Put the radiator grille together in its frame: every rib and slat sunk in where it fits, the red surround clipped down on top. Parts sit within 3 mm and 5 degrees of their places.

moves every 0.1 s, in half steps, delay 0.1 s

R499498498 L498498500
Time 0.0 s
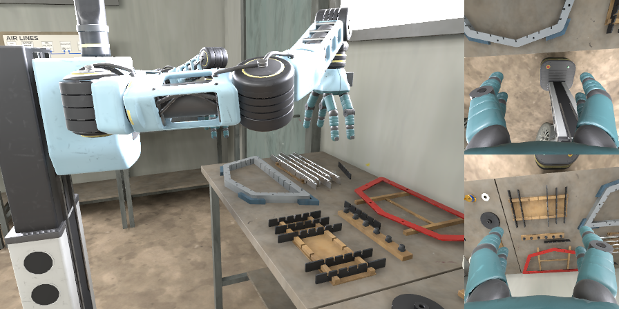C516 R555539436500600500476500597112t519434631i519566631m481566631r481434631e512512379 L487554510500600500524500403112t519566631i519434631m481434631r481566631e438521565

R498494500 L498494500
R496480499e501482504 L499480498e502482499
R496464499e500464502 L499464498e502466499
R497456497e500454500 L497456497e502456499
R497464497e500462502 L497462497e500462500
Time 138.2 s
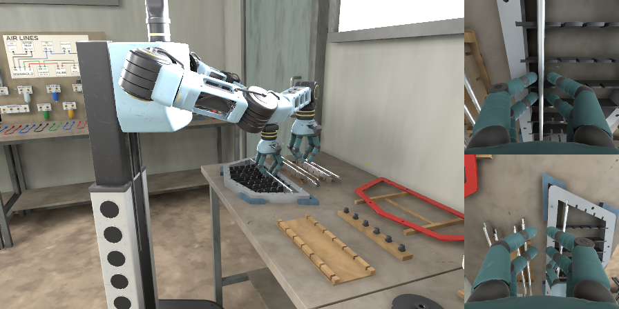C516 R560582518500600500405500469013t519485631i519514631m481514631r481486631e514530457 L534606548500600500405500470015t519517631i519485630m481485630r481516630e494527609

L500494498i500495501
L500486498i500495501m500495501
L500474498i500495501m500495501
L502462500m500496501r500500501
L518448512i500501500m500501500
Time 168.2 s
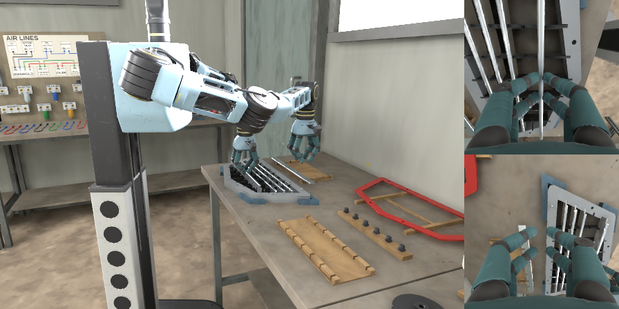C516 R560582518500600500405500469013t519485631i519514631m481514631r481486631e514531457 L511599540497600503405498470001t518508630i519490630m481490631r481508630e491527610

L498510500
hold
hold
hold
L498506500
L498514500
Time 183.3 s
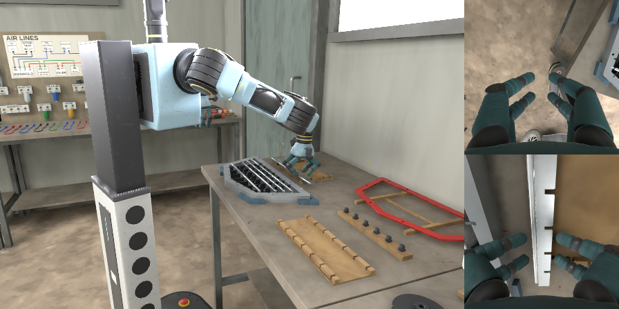C516 R564611549492600497595509531036t519474610i519526611m481526611r481474611e545539480 L465573624500600500562500421020t518518631i519482631m481482631r481518631e389512620

hold
R500500498
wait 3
Rt500504499i500497498m500497498r500503498
hold
Ri500497499m500497499r500504499
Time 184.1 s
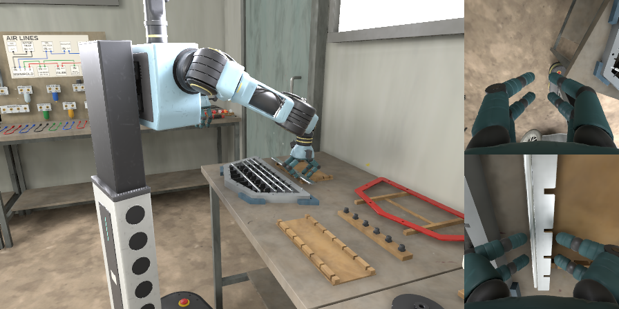C516 R564613549492600497595509531034t519475610i519526610m481526610r481474610e544539480 L465573624500600500562500421020t518518631i519482631m481482631r481518631e389512620

Rt500505500i500495500m500495500r500505500
Rt500505500i500495500m500495500r500505500
Rt500505500i500495500m500495500r500505500
Rt500499500i500500499m500501500r500505500
Rt500502498i500497498m500497498r500502498
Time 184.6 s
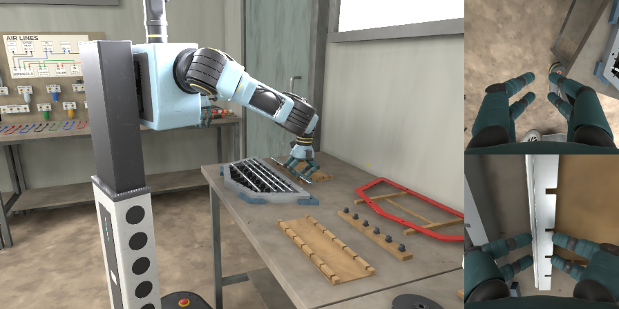C516 R564612549492600497595509531023t519481610i519521610m481521610r481481610e544539480 L465573624500600500562500421020t518518631i519482631m481482631r481518631e389512620

Rt500504497i500494496m500494496r500505496
Rt500506496i500491495m500491495r500507495
Rt500505497i500493496
R499496498t500504498i500495498m500495498r500505497
R499490498i500494498m500494498
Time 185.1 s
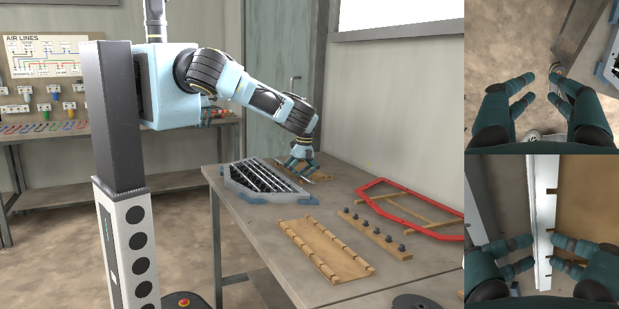C516 R564612549492600497595509531020t519483607i519519608m481519608r481483607e544539480 L465573624500600500562500421020t518518631i519482631m481482631r481518631e389512620

R499480498i500494497m500494497
R499472498i500493496m500493496
R499458498
R499448496e508490494
R500448498
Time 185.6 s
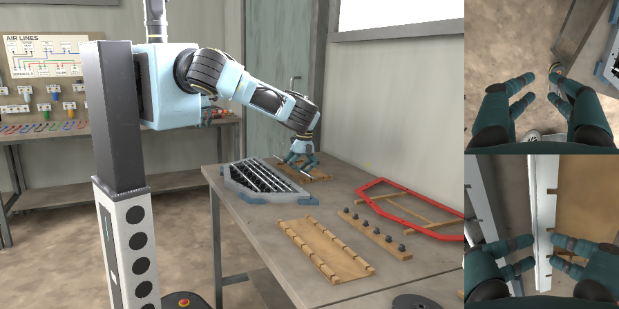C516 R564606549492600497595509531019t519484607i519519609m481519609r481484607e546538479 L465573624500600500562500421020t518518631i519482631m481482631r481518631e389512620

R500458498
R500474498i500493495r500503499
hold
hold
hold
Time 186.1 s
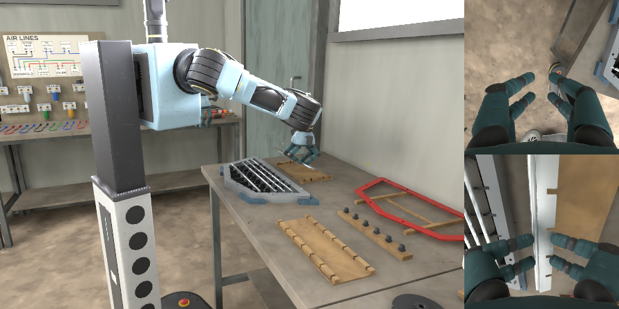C516 R564599549492600497595509531019t519484607i519519609m481519609r481483607e547536477 L465573624500600500562500421020t518518631i519482631m481482631r481518631e389512620

R499472498 Lt500497500i500503500m500504500r500497500
R495446497500504500500t500502500m500493495r500503500 Lt500495499i500507498m500508498r500492498
R481428493500524498500 Lt500497500i500503500m500503500r500497500
R462428487500546498500 Lt500495498i500508497m500509497r500491497
R445444481501566496500 Lt500501501i500498501m500499501r500501501
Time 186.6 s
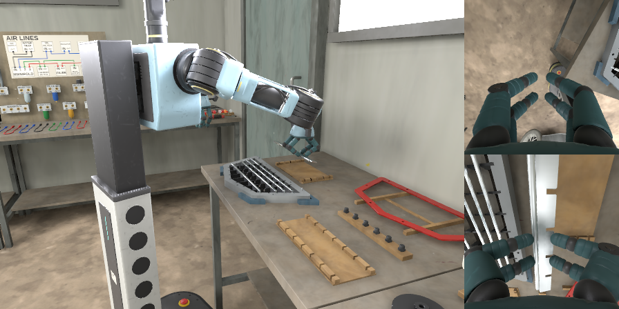C516 R563590548492600498597508523020t519483608i519519609m481519608r481483608e548533476 L465573624500600500562500421011t518514630i519486630m481487630r481513630e389512620

R435460480501576496500 Lt500496499i500506498m500507498r500493498
R431474479499582496500t500504498i500496499m500496499r500505497 Lt500502501i500497502m500496501r500504501
R429478481499584496500m500497501r500505498 Lm500496501r500504501
R424480482498586500500t500503502i500499505m500499505r500502503
R428482485500576502500t500502503i500499505m500499505r500502504
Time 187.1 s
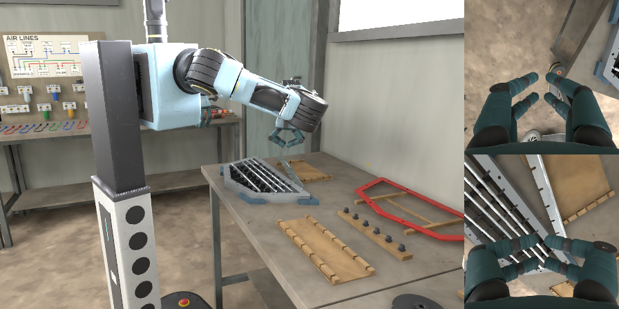C516 R548582544497600502593503463007t519488606i519511605m481511605r481489605e549534468 L465573624500600500562500421011t518514630i519487631m481487630r481513630e389512620

R453488489499548504500t500503502i500498503m500498503r500502503
R479496495t500504501i500496501m500496501r500504501
R495500497500506502500t500505500i500495500m500495500r500505500
Rt500505500i500495500m500495500r500505500
Rt500501499i500498499m500498499r500502499
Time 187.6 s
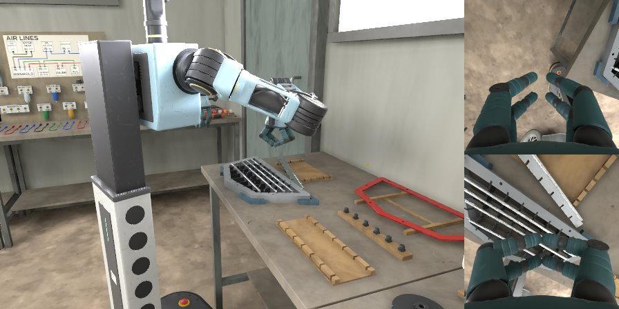C516 R540580543497600503579504439000t519493609i519507609m481507609r481493609e548536466 L465573624500600500562500421012t518514631i519486631m481486631r481514631e389512620

Rt500502499i500497498m500497498r500503498
B501501505
Rm500497498r500503498 B505504519
Rt500502499 B509508533
B510509538
B508507530
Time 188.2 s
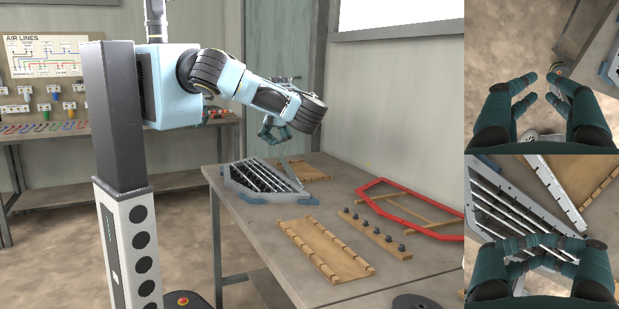C516 R539580550496600503582505443000t519494609i519507609m481507609r481494609e550536475 L459573627500600500566500425012t518514631i519486631m481486631r481514631e383512620

B504503514
hold
hold
Rt500501498i500498498
Rm500498498r500502498
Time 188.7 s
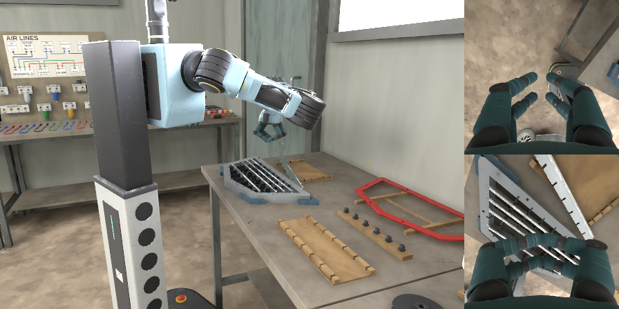C516 R536580559496600502585505447000t519494609i519507609m481507609r481494609e552536483 L453573631500600500570500428012t518514631i519486631m481486631r481514631e377512620

Rt500501499
hold
hold
Rt500501499
hold
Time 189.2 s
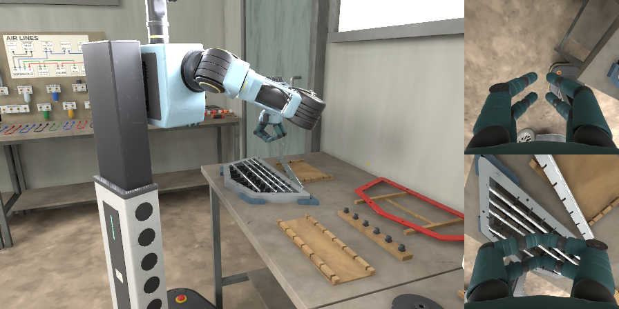C516 R536580559496600502585504447000t519494609i519507609m481507609r481494609e552536483 L453573632500600500570500428012t518514631i519486631m481486631r481514631e377512620

hold
R500500500500504500500i500499499
R505502503500520500500t500498500i500501499m500501499r500499499
R510506509498540500500t500490501i500510501m500510501r500490501
R516510512498562500500t500482502i500518502m500517502r500483502
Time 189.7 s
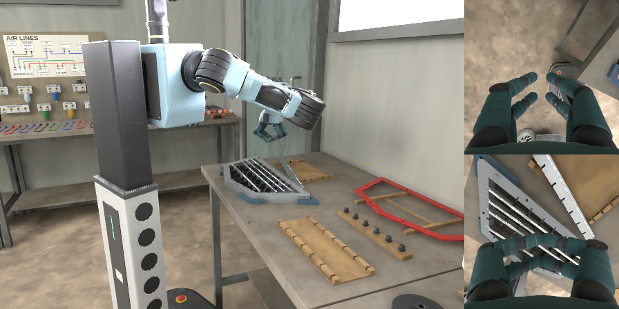C516 R536580560496600502583504444000t519493609i519507608m481507609r481493609e552536484 L453573631500600500570500428012t518514631i519486631m481486631r481514631e377512620

R521514517498574500500i500518502m500518502r500481502
R522514520498582500500t500489501r500487501
R522514520498582500500t500495500
R522514520498582500500i500502500
R522516520498582500500m500500499r500500499
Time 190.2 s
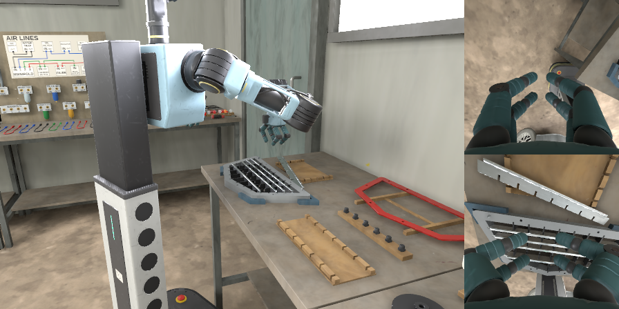C516 R541583564497600502539503408036t519474611i519526611m481526611r481474611e550538487 L453573631500600500570500428012t518514631i519486631m481486631r481514631e377512620

R522514520498584500500
R522514518498584500500
R522514518498584500500
R522514520498582501500
R524514520500582502500m500500501r500500501e482516524
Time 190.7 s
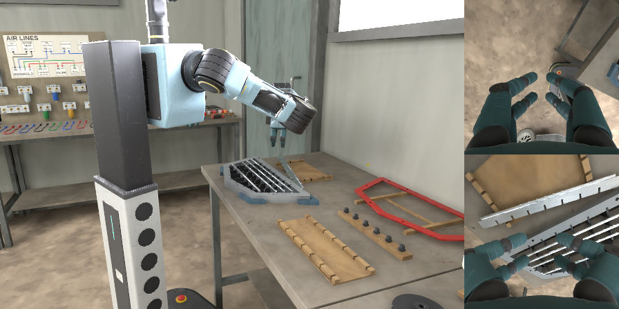C516 R546587569498600501474500403036t519474611i519526611m481526610r481474610e548541492 L453573631500600500570500428012t518514631i519486631m481486631r481514631e377512620

R522514520500582502500
R522516518500582502500
R522516518500582502500
R522516518500580502500
R522518518500578502500
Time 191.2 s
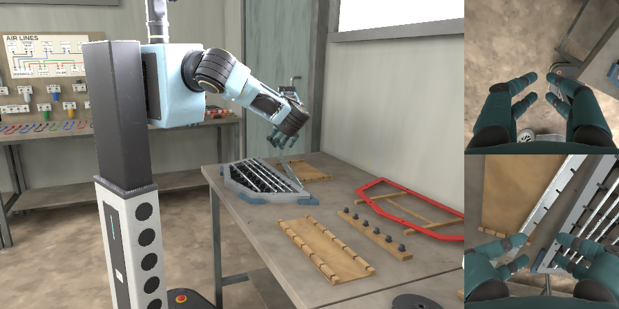C516 R551591574496600501420497440036t519474611i519526611m481526611r481474611e544544497 L453573631500600500570500428012t518514631i519486631m481486631r481514631e377512620

R519530517502572500500
R515540514502562500500
R511548507502542500500
R506546501
R502530499
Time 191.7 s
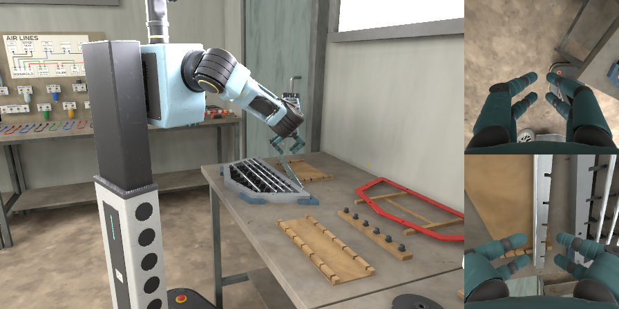C516 R556598578495600503401496488036t519474611i519526611m481526611r481474611e540546501 L453573631500600500570500428012t518514631i519486631m481486631r481514631e377512620

R500514498500502498500
hold
hold
hold
R498520493
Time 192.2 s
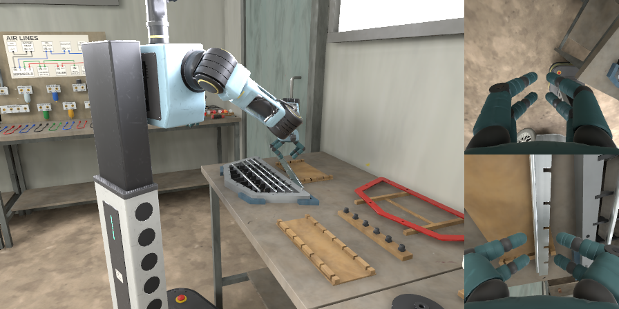C516 R556602578496600504400497491036t519474611i519526611m481526611r481474611e539547502 L453573631500600500570500428012t518514631i519486631m481486631r481514631e377512620

R498540491502498500500
R498548493
R499542496
R499534496
R499526496
